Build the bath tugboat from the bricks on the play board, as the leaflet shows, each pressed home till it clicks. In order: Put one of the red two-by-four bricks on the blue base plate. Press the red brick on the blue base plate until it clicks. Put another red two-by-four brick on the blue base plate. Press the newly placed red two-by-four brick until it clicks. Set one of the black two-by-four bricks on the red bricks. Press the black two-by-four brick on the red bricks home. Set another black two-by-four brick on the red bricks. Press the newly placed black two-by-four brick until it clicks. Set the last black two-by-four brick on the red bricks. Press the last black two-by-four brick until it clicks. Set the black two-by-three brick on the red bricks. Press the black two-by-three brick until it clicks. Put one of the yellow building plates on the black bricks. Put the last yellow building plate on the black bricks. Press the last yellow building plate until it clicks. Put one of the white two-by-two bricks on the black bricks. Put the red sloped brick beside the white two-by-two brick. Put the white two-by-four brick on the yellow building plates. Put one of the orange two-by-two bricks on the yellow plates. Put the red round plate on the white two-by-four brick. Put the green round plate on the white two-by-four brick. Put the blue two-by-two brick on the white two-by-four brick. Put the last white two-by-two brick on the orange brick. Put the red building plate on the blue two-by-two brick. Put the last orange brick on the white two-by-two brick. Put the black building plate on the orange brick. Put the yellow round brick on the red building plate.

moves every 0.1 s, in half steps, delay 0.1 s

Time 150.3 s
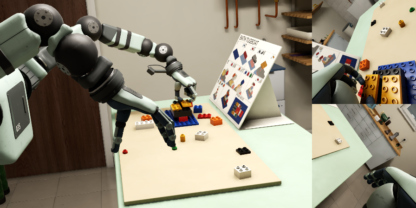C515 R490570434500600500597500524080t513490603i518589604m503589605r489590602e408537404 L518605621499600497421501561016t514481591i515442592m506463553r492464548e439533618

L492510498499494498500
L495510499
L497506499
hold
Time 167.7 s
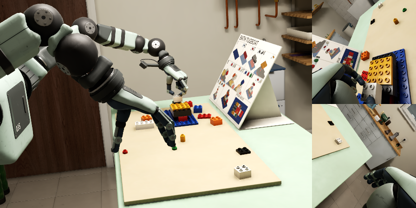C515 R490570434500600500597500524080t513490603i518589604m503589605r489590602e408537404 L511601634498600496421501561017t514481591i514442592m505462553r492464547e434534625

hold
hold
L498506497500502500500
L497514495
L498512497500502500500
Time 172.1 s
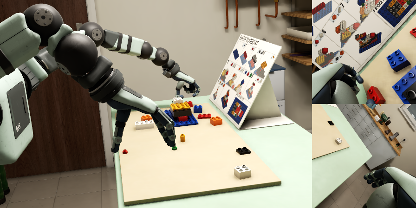C515 R490570434500600500597500524080t513490603i518589604m503589605r489590602e408537404 L522612660500600500402500478022t513485590i514437591m505463562r492466555e440538621

L496516505500498500500i500500501
L496520505t500497500i500503500
L498516501t500500501i500501500
Lt500499501
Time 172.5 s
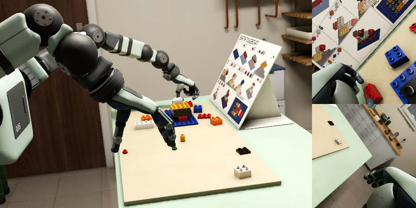C515 R490570434500600500597500524080t513490603i518589604m503589605r489590602e408537404 L521615660500600500403500477020t513483590i514438591m505463562r492466555e440540621

Lt501496500i501504499m500500499r500500499
L497498499t500499500i500501500m500500501r500500501
Lt500498499i500502499m500500501r499500500
Li500501501m500500501r500500501
Lt501496500i501504501
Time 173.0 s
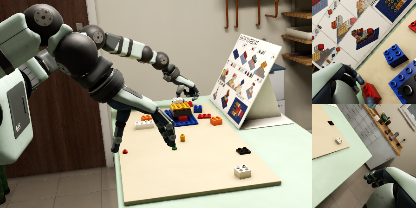C515 R490570434500600500597500524080t513490603i518589604m503589605r489590602e408537404 L522616660500600500403500477017t514481590i514441591m505464563r491466555e440541622

hold
Lt501496500i501505500
Lt500497500i500505500
Lt500502500i500501500
Lt500498499i500504498m500500499r500500499
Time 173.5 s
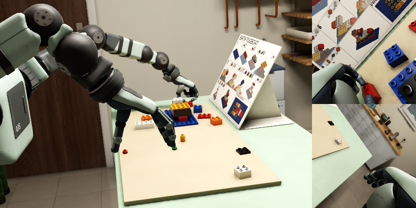C515 R490570434500600500597500524080t513490603i518589604m503589605r489590602e408537404 L522616660500600500403500477011t514478591i515445592m505463563r492466556e440541622

Lt500493497i501508496m500500497r500500497
Lt501490496i502510495
Lm500500497
L497498499t501489496i502512495m500500497r500500498
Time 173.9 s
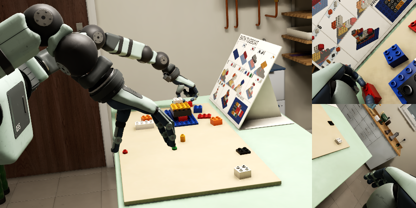C515 R490570434500600500597500524080t513490603i518589604m503589605r489590602e408537404 L521616660500600500403500477011t514478591i515445592m505463560r492466553e440541622

L497488499r500500498
L497478499m500500497r500500498
L497466499
L496460500m500500497r500500498
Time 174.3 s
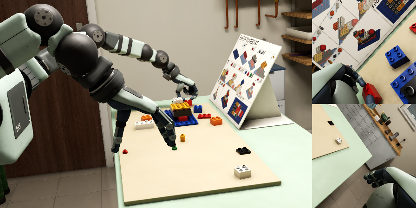C515 R490570434500600500597500524080t513490603i518589604m503589605r489590602e408537404 L521614660500600500403500477011t515478591i514446592m505463557r492466551e440539621

L497472499
L497490499
Lt500488494m500499498r500499498
hold
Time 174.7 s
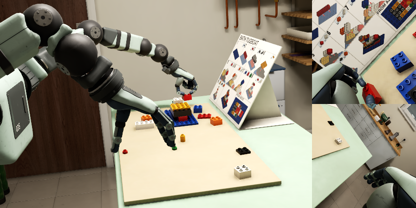C515 R490570434500600500597500524080t513490603i518589604m503589605r489590602e408537404 L521608660500600500403500477011t515479592i514446592m505463554r492466549e439536621

L497496499
L493482495
L488468486500504500500t501489495i502512494r499499499
L475460461500510500500
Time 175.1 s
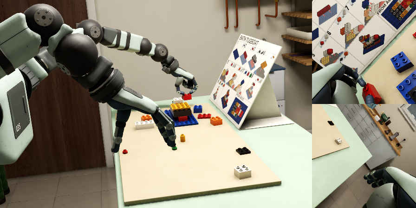C515 R490570434500600500597500524080t513490603i518589604m503589605r489590602e408537404 L521607660500600500403500477012t514478591i514445593m505462553r492465548e438535621

L464462438500514500500t501492496i502509495e466434485
L460472426500516500500t500495497i501506497e464438482
L462486430500516500500
L473502449500510500500
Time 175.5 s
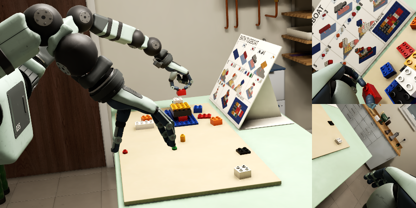C515 R490570434500600500597500524080t513490603i518589604m503589605r489590602e408537404 L515600649500600500401500486012t515478591i515446592m505462553r491464547e431522617

L482512469
L492512486498502501500
hold
hold
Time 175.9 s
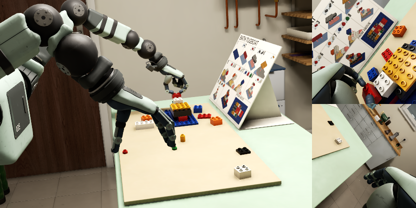C515 R490570434500600500597500524080t513490603i518589604m503589605r489590602e409537404 L511601641500600500400500491012t515478591i514445592m505462553r491464547e429518615

hold
L496506498498500501500
L497512495497500502500
L498512497
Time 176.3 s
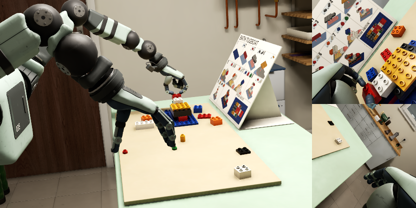C515 R490570434500600500597500524080t513490603i518589604m503589605r489590602e409537404 L511602640499600499400499491012t515478591i514445592m505462553r491464547e429518615

L499506498
L497502499
Li501507497
hold
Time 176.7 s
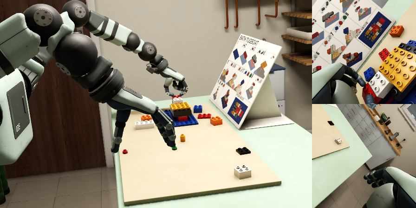C515 R490570434500600500597500524080t513490603i518589604m503589605r489590602e409537404 L511604640499600498400499491012t515478591i514445592m505462553r491464547e430519616

Lt499494497i501508496
L498500501499500498500t500492496i502510495
L497500502495500499500t500491496i502511495
L497502502492500498500t500490496i502512494
L497510502
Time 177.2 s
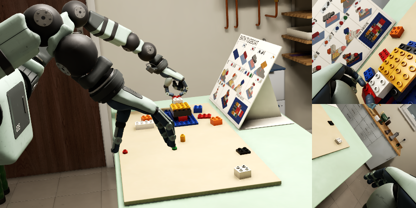C515 R490570434500600500597500524080t513490603i518589604m503589605r489590602e409537404 L511604640500600495400500491012t515478591i514445592m505462553r491464547e429520617

L498518504t499491496i502511495
L497524502t500490496
L497526502i502512494
L497532502t500489496
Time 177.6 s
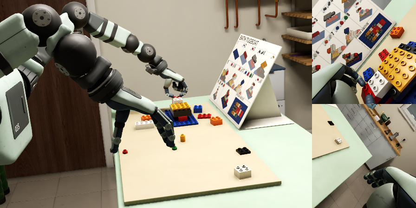C515 R489570434500600500597500524080t513490603i518589604m503589605r489590602e409537404 L511605640502600495400501491012t514478591i514445592m505462553r491464547e430521618

L494536501t501489496i502512495
L496536500
L496536500
hold
hold
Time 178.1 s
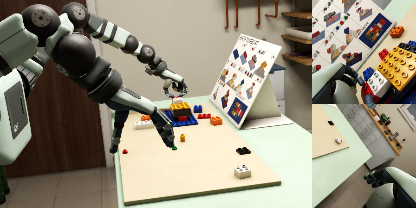C515 R489570434500600500597500524080t513490603i518589604m503589605r489590602e409537404 L510605640502600495400502491012t514478589i515444590m505462553r491464547e430521618

L496518500t500495499i501507499
L496502500t500499500i500500501
L496492500t500500499
L494480497t500501499i500499500
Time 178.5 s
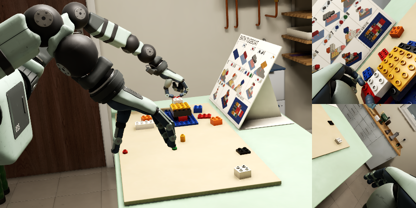C515 R490570434499600500597500524080t513490603i518589604m503589605r489590602e409537404 L510605640500600494400500491012t514478590i515445590m505462553r491464547e430521618

L487468485500504500500t500502500i500498500
L475468473500512500500t499504500i499496500m500501502r500501502
L463482459502522499500t499506501i499493501m500500505r500501504
L454498448503532498500m500500505r500501504
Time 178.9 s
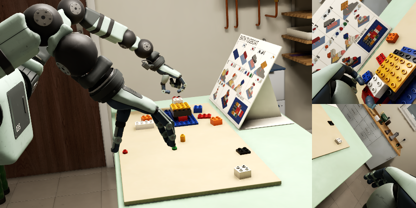C515 R490570434500600500597500524080t513490603i518589604m503589605r489590602e408537404 L507600636500600495400500497016t514481590i514442591m505463554r491465548e426516616

L452508445502538499500m500500505r501501505
L449512444502538499500m500500505r501501504
L447514445502538499500i500499500m500501504r500501504
L448512442502538499500r500500502
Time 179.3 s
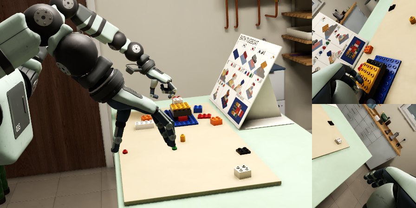C515 R490570434500600500597500524080t513490603i518589604m503589605r489590602e409537404 L497602624500600497403501524022t513485590i514437591m505463560r492466554e421512615

L449512444503538501500
L450514446503538501500
L453522446502538499500
L458528451502534499500
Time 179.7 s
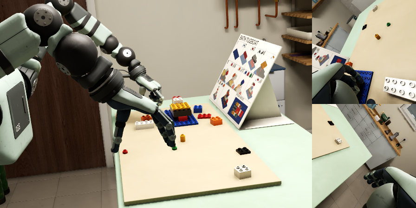C515 R490570434500600500597500524080t513490603i518589604m503589605r489590602e409537404 L486605612500600499414500551022t513485590i514436591m505464562r492466555e418509613

L470530464502522499500
L482528480500510500500
L491516492
hold
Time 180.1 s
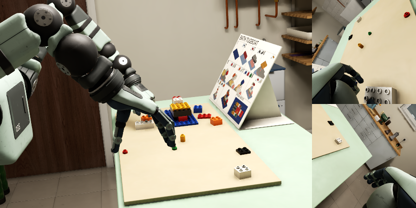C515 R490570434500600500597500524080t513490603i518589604m503589605r489590602e409537404 L481611605500600500422500563022t513485590i514436591m505464562r492466555e420509613

L498500501
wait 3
L499500503
hold
hold
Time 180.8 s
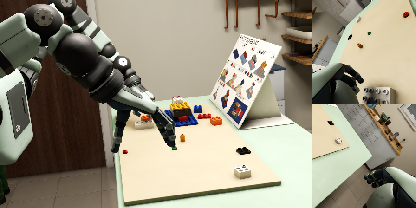C515 R490570434500600500597500524080t513490603i518589604m503589605r489590602e409537404 L481611605500600500422500562022t513485590i514436591m505464562r492466555e420510613

hold
L495508503
L493518504
L495520503
L497516502
